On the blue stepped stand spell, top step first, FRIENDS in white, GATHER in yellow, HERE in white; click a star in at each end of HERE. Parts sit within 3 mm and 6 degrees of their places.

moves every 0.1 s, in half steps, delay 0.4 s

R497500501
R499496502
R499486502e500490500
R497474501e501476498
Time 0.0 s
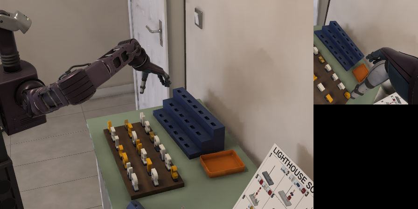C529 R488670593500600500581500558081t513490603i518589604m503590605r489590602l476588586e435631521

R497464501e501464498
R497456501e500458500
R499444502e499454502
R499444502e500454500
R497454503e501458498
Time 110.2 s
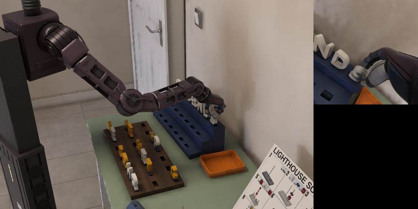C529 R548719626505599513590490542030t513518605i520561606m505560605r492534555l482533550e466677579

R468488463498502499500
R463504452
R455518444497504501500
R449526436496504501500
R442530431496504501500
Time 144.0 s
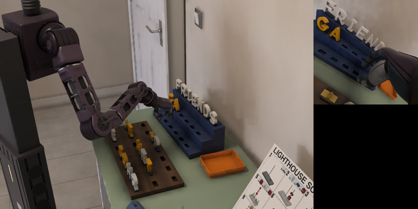C529 R496725631508599513593488534026t512520604i520558605m505559605r491534555l482532549e436689560

R472510409493502502500
R471508411493502502500
R470510417
R474514424496502501500
R477518434496502501500
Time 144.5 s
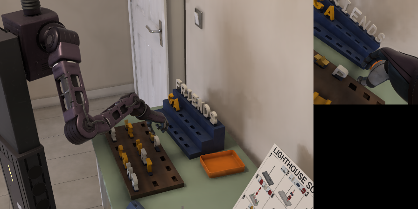C529 R489728608506600507594492533026t512520604i520558605m505559605r491534555l482532549e427678541

R482524444496502501500
R485532460
R491538474
R497538489
R503534499e505512510
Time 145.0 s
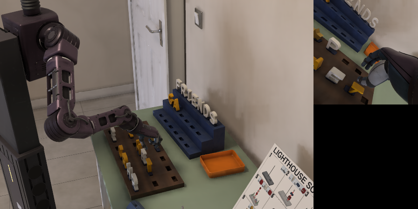C529 R482731587505600503595494532026t512520604i520558605m505559605r491534555l482532549e416667529

R501526503
R501518504
hold
hold
hold
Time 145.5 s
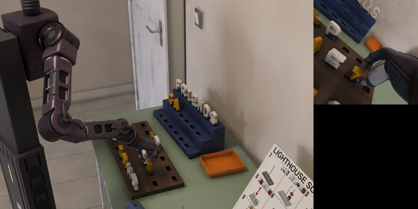C529 R480739580505600502595495531026t512520604i520558605m505559605r491534555l482532549e413667530

hold
hold
R501500503
R503498503
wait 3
Rt501504500i500495500m500495500
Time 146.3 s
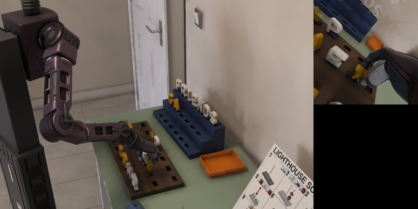C529 R480743580505600502595495531026t512520604i520558605m505559605r491534555l482532549e413669531

hold
Rm500494500
Rt500503501i500495500m500494500
Ri500495500m500494500
Rt500503500i500495500m500494500
Rt500506500i500495500m500494500
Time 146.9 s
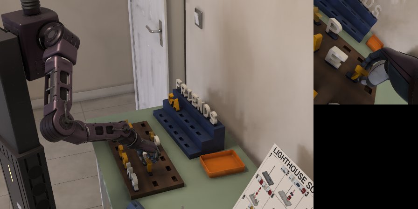C529 R480742580505600502595495531020t513523604i520555605m505555606r491534555l482532549e413669531

Rt500501499i500495500m500499499
Rt500504499i499498500m500497499
R499502502t501513496i498495498m499493497r500500499l500501499
Rt502522492i498493496m499490495r500500497l501501498
Rt503525490i498490495m499488493
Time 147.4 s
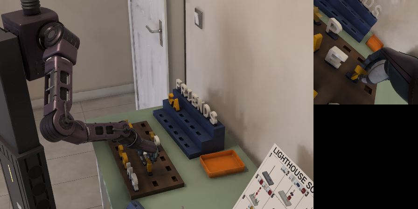C529 R480742580505600502595495531011t513525605i520549606m506548606r491534555l482532549e413669531

Rl501500498
R499498502t502523491i498489496m499488494r500500498l500500498
R501494504r500500498
R501488504r500500498l500500498
R501478503
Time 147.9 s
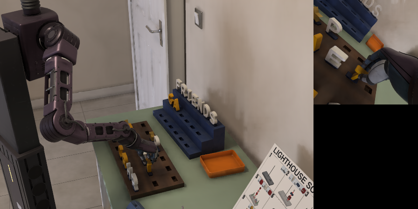C529 R480743580505600502595495531008t513527604i520548605m506547606r491534553l482533548e413669531

R499466502r500501498l500501498
R499452502
R499442502
R499438504r500501498l500501499
R501438509
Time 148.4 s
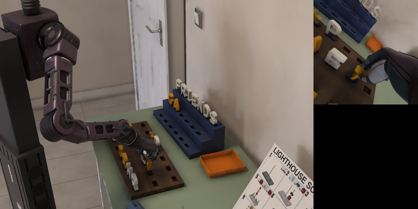C529 R480740581505600502595495531008t513527604i520548605m507548606r491534550l482533545e414667530

R504446520
R507458536498498499500
R515472553e545514510
R521486567500498500500
R525496581
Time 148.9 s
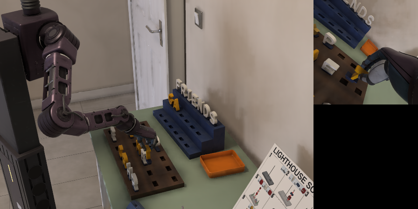C529 R480726581505600502595494531008t513527604i520547605m507548606r491535548l482535543e415659525

R525500592500498500500
R529500595
R530500598500496500500
R529500599
R528502597t504523491m497487493r500501499
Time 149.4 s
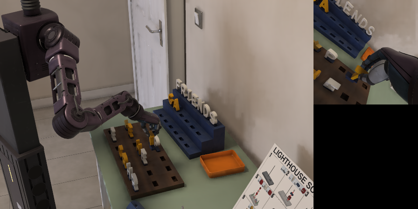C529 R485719595505600502594494532008t513527604i520547605m507548606r491535547l482535543e426665529

R527502599502498501500
R526500596502496501500
R526500596t502524491m502490496
R527500594500498500500
R525502594500498500500
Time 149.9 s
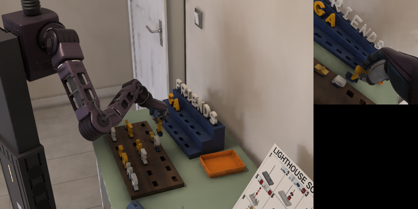C529 R492720620505600501594495534008t513527604i520548605m506548606r491536547l482535543e440681549

R525500592
R526500590501498498500t499523491m501489494
R531500581501498498500
R538500566
R543500549
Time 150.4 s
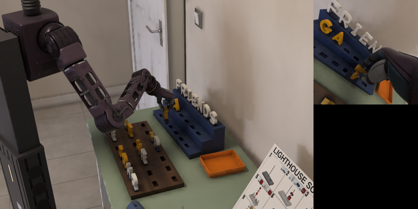C529 R500720645504600501593495536008t515527605i520548606m503546606r492536547l482535543e449689574

R546500533
R541506522
R530514512
R517518507500498500500
R507516504t499523491
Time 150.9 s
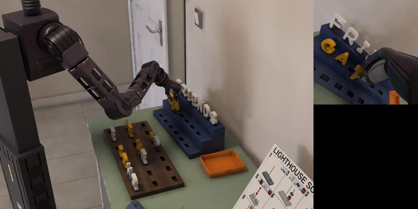C529 R508721663505600501593495537008t514527605i520548606m505547606r492536547l482535543e455688594

R500514500e501496496
hold
hold
hold
hold
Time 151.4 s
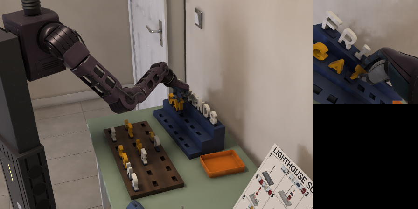C529 R516724667504600501592496538008t514527605i520548605m505547606r492536547l482535543e458686600

hold
R496498501
hold
hold
hold
R498500499
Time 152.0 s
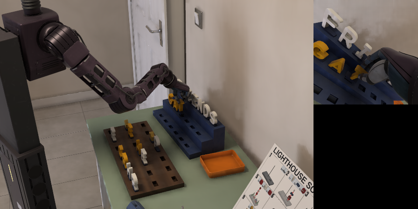C529 R517725667504600502592495538008t513527605i520548605m505547606r492536547l482535543e458685599

R501502498
R504506495501498498500
R503506497
R500506500
R497504501t499522491
R497504501
R497506501
